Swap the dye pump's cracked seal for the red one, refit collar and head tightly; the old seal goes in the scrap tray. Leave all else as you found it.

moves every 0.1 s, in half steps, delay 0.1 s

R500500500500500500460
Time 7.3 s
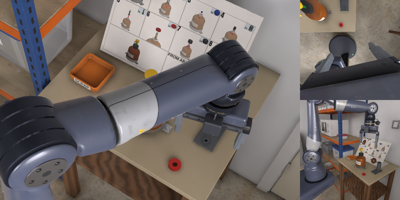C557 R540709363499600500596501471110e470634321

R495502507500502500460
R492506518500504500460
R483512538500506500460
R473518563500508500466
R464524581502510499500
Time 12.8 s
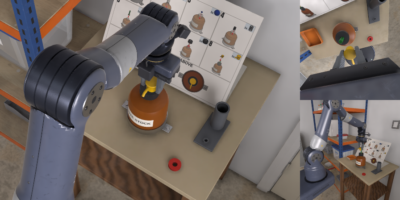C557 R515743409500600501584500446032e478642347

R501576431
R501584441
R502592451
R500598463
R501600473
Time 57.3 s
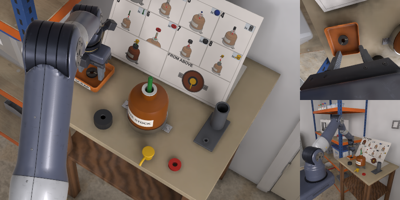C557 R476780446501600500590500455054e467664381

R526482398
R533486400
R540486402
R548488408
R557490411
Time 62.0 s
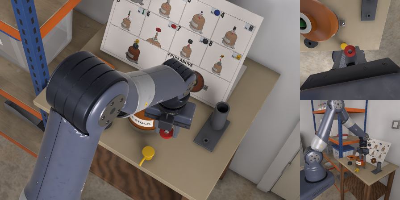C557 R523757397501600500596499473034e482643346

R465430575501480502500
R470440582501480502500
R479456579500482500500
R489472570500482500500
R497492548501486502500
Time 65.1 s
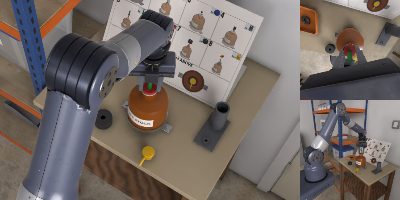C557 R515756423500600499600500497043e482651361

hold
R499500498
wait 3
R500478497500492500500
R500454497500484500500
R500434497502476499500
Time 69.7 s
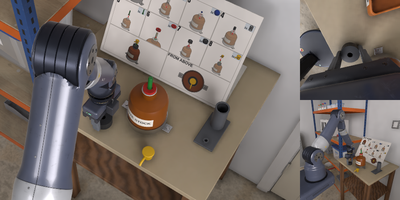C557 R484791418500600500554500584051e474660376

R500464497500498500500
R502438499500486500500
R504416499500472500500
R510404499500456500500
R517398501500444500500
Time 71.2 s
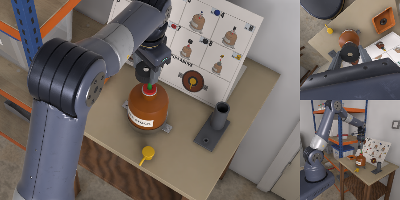C557 R514739423499600500429500571051e479646355

R511508501502480499500
R503502500
hold
hold
R499510498
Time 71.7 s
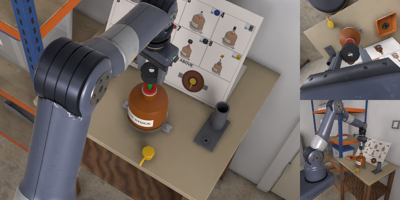C557 R515740423499600500423500564051e480646355

R500520497
R500528497
R499532498
R499526498
R499518498
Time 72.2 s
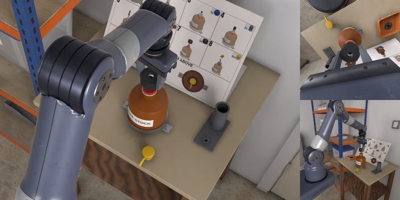C557 R515748423499600500423500564051e481648358

R500508497
hold
hold
hold
R500514500
R500528500
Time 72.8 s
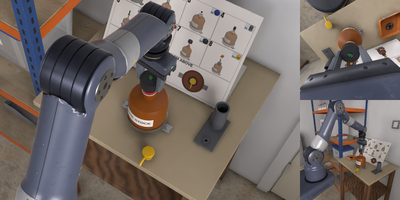C557 R515749423500600500423500564051e481649359

R500532500
R500528497
R500520497
R502512499
hold
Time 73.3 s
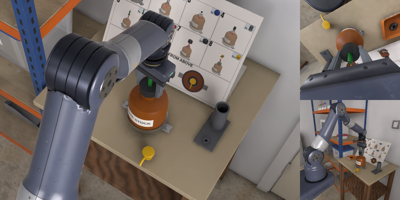C557 R515757423499600500423500564051e483651361

hold
R500502500500524500500
R500502500500550500500
R500502500500574500500
R502502499500592500500
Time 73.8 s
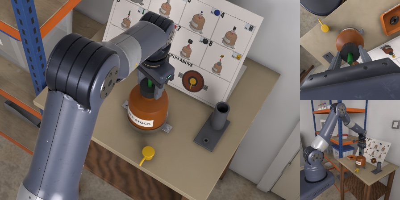C557 R515757423499600500442500581051e483651361

R502502499500602500500
R500502497500602500500
R500502497501602502500
R500502497501602502500
R500502497501606502500
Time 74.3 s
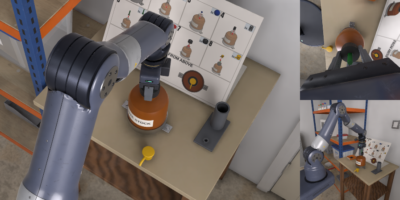C557 R515757423500600500532500595051e483651362

R500502497503604500500
R500502497503604500500
R500502497502604499500
R500502497502604499500
R500502497502604499500
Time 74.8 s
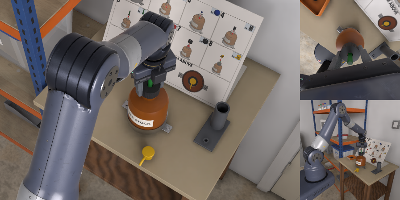C557 R515757423500600500596500527051e483651362

R499502496502604499500
R499502496502604499500
R499502496500602500500
R499502496501604502500
R499502496501602502500
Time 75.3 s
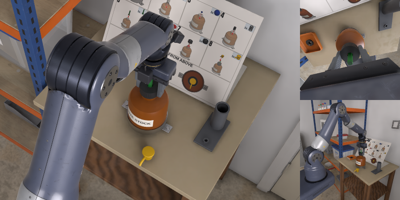C557 R515757423500600500576500435051e483651362

R497502497501602502500
R497502497501602502500
R497502497501604502500
R497502497503604500500
R497502497503602500500
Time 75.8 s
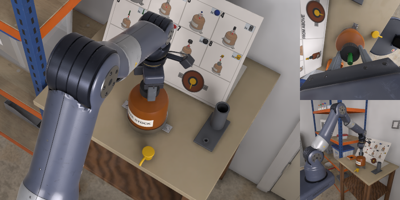C557 R515757423501600499489499401051e483651362

R497500497503602500500
R499500498503602500500
R499500498503604500500
R497500500504602499500
R499500498504602499500
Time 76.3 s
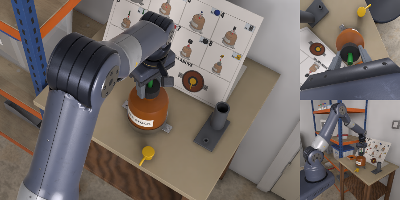C557 R515757423500600498412499453051e483651362

R499500498504600499500
R499500498502582499500
R499500498502562499500
R499498498502534499500
hold
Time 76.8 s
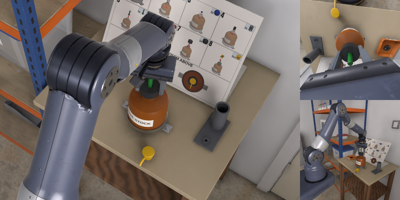C557 R515757423499600500403499526051e483651361

hold
R499498498499494498514
R499498498499484498510
R500498500500462500500
R502500499500440500500
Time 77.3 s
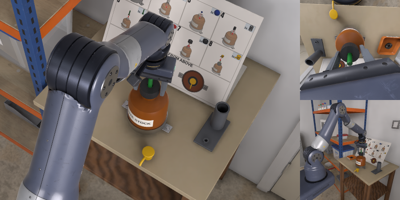C557 R515757423500600500402500519061e483651362

R502500499500416500500
R502498499500398500500
R502498499499392498500
R502500499499390498500
R499500498500392500500
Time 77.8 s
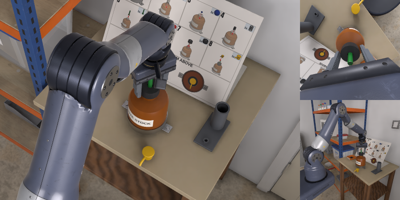C557 R515757423500600499423500436061e483651362

R499498498500392500500
R500498497500390500500
R502498499500392500500
R502498499500392500500
R500498500500392500500
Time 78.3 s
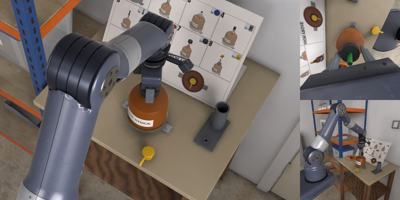C557 R515757423500600500516500401061e483651362

R499500498499392498500
R499500498499392498500
R499498498500394500500
R502498499500392500500
R502500499499392498500
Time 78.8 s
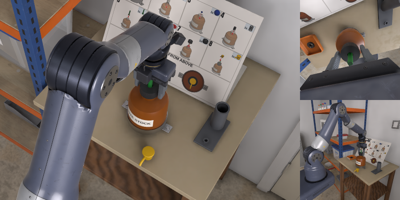C557 R515757423500600500593500463061e483651362

R499500498499390498500
R499498498500390500500
R500498497500394500500
R502498499500390500500
R500498500499394498500
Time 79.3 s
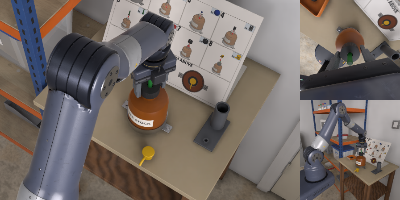C557 R515757423500600500579500561061e483651362

R499500498499414498500
R499500498500438500479
hold
R500498497500504500500
R502498499502536499500
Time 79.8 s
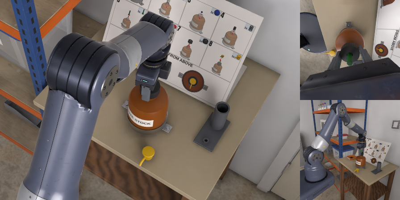C557 R515758423500600500535500594051e483651362

R502498499502560499500
R502498499500584500500
R502498499501602502500
R502498499503610500500
R502498499503610500500
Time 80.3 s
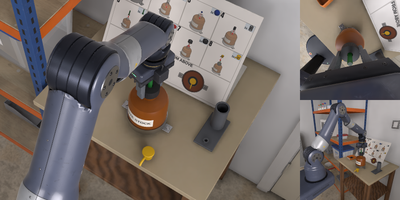C557 R515758423500600500588500547051e483651362

R502498499503608500500
R502498499503610500500
R502498499503610500500
R499498498502608499500
R499498498501610502500
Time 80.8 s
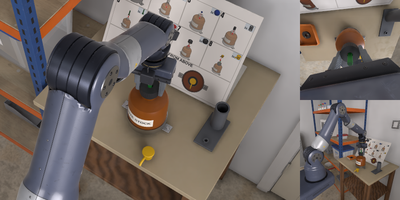C557 R515758423500600500585500448051e483651362

R499498498503608500500
R500498497503610500500
R499498498503610500500
R499498498503608500500
R500498500503610500500
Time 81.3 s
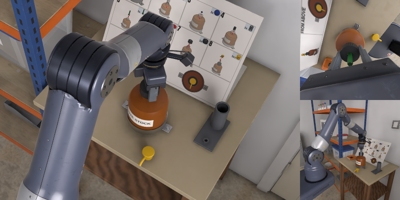C557 R515758423500600499499499400051e483651362

R500498500503610500500
R500498500503606500500
R500498500503606500500
R500498500504612499500
R500498500504610499500
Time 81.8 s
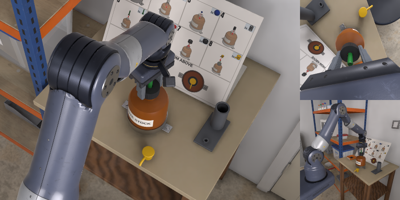C557 R515758423499600498413499450051e483652362

R500498500503606497500
R500498500502586499500
R500498500502560499500
R500498500502534499500
hold
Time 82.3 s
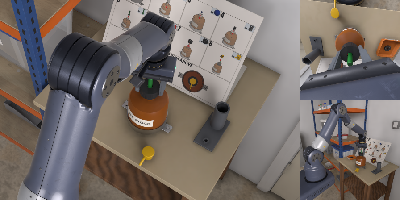C557 R515758423499600499403499526051e483652362

hold
R500498500502494499515
R500498500502484499510
R502498499500462497500
R500500497500438497500
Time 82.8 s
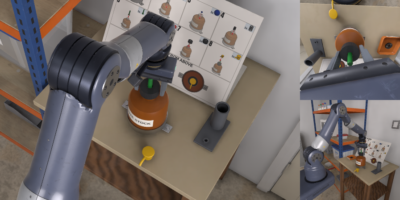C557 R515758423499600500402499519061e483651362

R499500498500416500500
R499498498500398500500
R502498499500394500500
R500498497500390500500
R500500497500392500500
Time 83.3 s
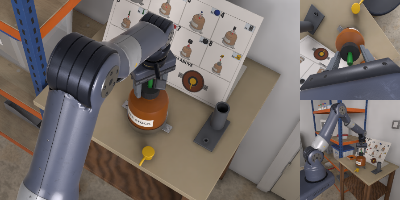C557 R515758423500600500422500437061e483651362

R500500497499390498500
R500498500499394498500
R500498500500392500500
R500498497500390500500
R500500497500392500500
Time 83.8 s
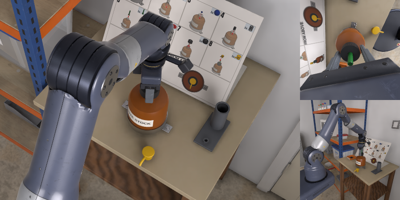C557 R515758423500600500515500401061e483651362

R500500500500390500500
R500498500499392498500
R500498497499390498500
R500498497500392500500
R502498499500392500500
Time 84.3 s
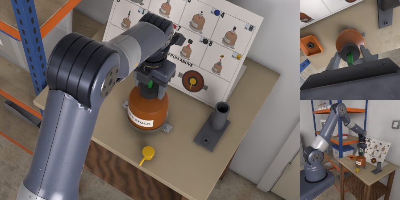C557 R515758423500600500593500463061e483651362

R500498500499392498500
R499500498499390498500
R499500498500392500500
R500498497500390500500
R500498497500394500500
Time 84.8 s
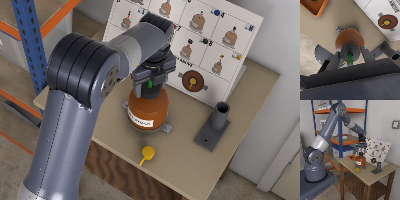C557 R515758423500600500579500561061e483651362

R499500498499416498500
R500500500499440498479
hold
R500498497501504502500
R502498499503536500500
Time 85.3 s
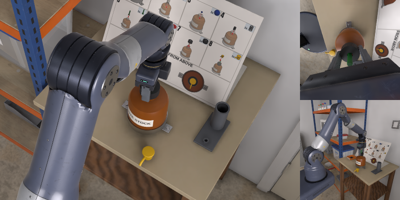C557 R515758423500600500534501594051e483651362

R502498499502562499500
R502498499503584500500
R502498499503602500500
R502498499502610499500
R502498499503610500500
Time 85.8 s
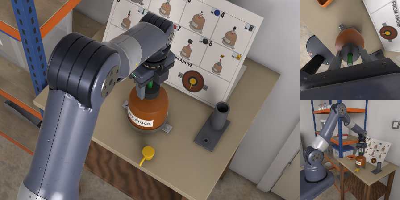C557 R515758423500600500588501548051e483651362

R502498499503610500500
R502498499502610499500
R500498497502610499500
R500498497502608499500
R500498497502610499500
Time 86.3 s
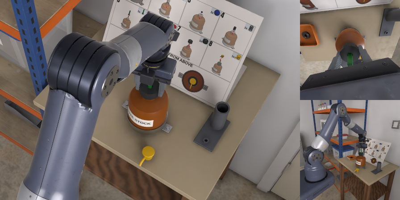C557 R515758423500600499586500449051e483651362

R500498497502610499500
R499498498502610499500
R499498498502610499500
R499498498502608499500
R500498500502608499500
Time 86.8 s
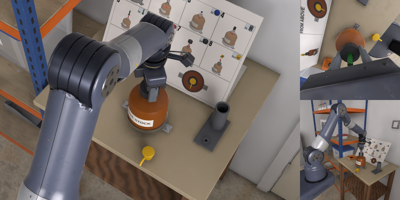C557 R515758423500600499499499400051e483652362

R500498500502610499500
R500498500502610499500
R500498500502610499500
R500498500502610499500
R500498500502608499500
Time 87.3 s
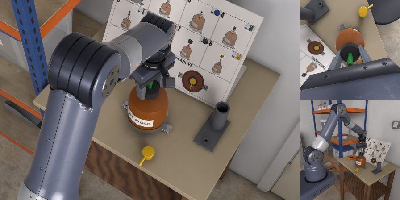C557 R515759423499600499413499451051e483652362

R500498500502604499500
R500498500502588499500
R500498500502564499500
R500498500502534499500
hold
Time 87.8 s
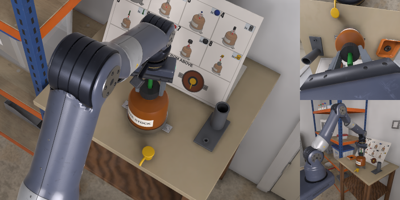C557 R515759423499600499403499526051e483652362

hold
R500498500502494499515
R500498500502484499510
R500498500502462499500
R500500497500440497500
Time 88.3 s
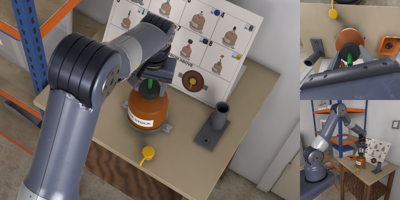C557 R515759423499600500402499519061e483652362

R500500497499416498500
R502498499500398500500
R502498499500392500500
R500498497500392500500
R499498498500392500500
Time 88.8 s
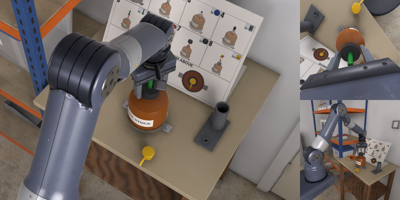C557 R515759423500600500423500436061e483651362

R499500498499394498500
R499500498499392498500
R502498499500392500500
R502498499500390500500
R502498499500390500500
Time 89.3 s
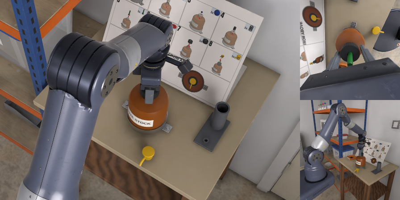C557 R515759423500600500515500401061e483651362

R499498498499392498500
R499498498499392498500
R499500498500390500500
R502500499500392500500
R502498499499394498500
